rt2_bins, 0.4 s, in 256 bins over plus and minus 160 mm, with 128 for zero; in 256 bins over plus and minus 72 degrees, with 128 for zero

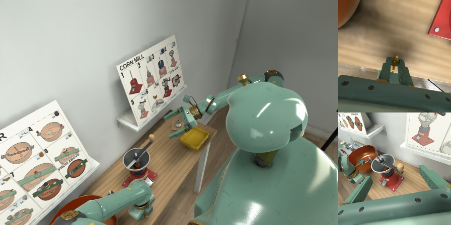R 455 -152 297, 54 70 -47, 79 -61 0, 110. L 355 133 29, 0 0 -100, 12 -99 0, 17. Base. Camera 32 344 954, 49 -57 -66, -76 -65 0

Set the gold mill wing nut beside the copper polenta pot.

0 128 128 128 128 128 128 0 129 127 122 128 128 128 254 128 128 128
